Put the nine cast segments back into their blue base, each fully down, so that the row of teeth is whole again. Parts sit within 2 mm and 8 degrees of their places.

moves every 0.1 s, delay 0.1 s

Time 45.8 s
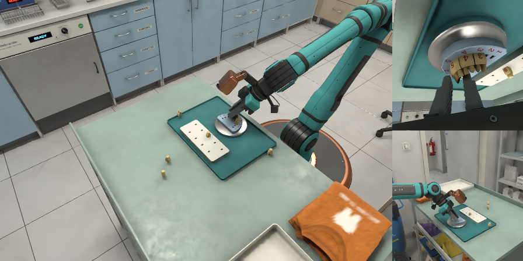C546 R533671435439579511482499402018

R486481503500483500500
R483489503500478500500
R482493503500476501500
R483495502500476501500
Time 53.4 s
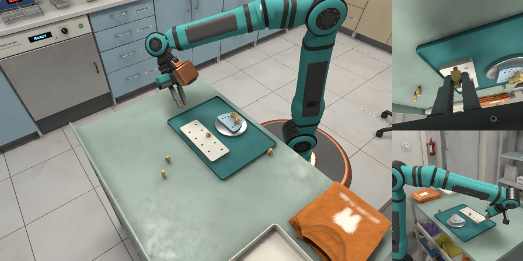C546 R490667439532579447587499550013

R530483495500537501500
R529487495500539501500
R529490495500539501500
R528492496500540501500
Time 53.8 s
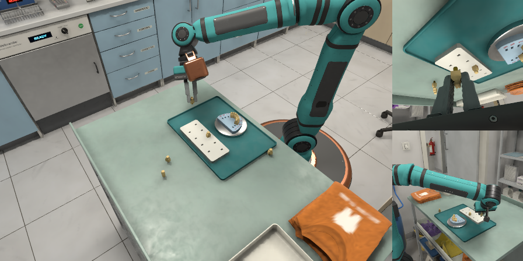C546 R501661437503579439600499503013

R529493496500539502500
R528495496500539502500
R529496496500539502500
R528497496501539501500
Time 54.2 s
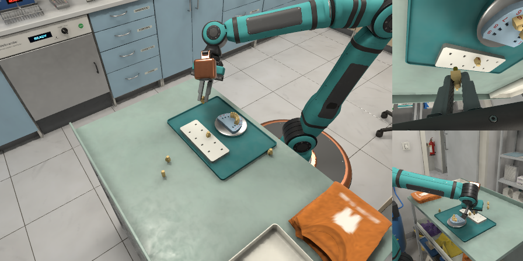C546 R509660436478579442593500464013

R528497497501539501500
R526498497501536501500
R524499498500533501500
R522499498500530501500
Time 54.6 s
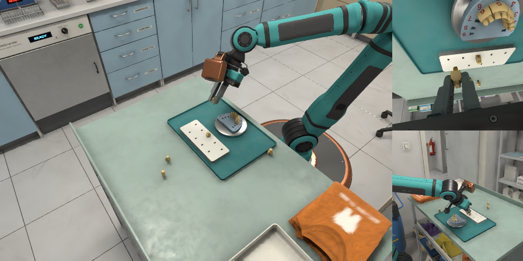C546 R519659435453579461565501424013

R520500498500528501500
R519501498501526500500
R518502498501524500500
R517502499500521500500
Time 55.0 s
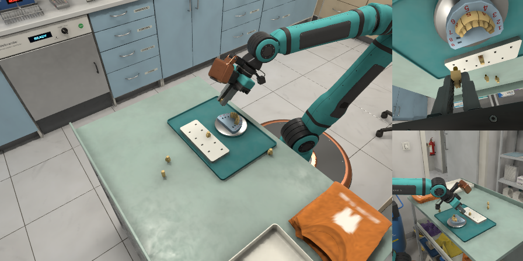C546 R525660434444579476541501409013

R515503499500519500500
R512506499500514500500
R509508499500510500500
hold
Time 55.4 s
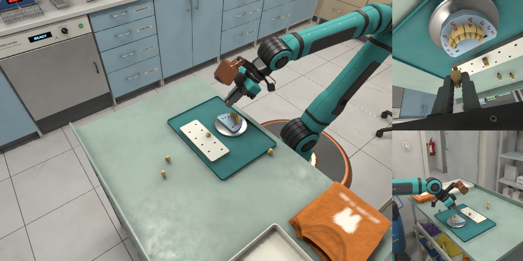C546 R530662434440579489521502402013

R503503500
hold
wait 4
R499501501
hold
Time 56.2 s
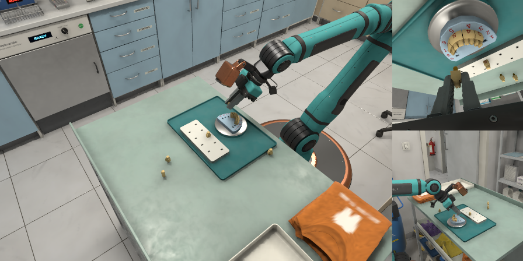C546 R531663434439579490519502402013

hold
hold
R500499500
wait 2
R500502500
R500505500
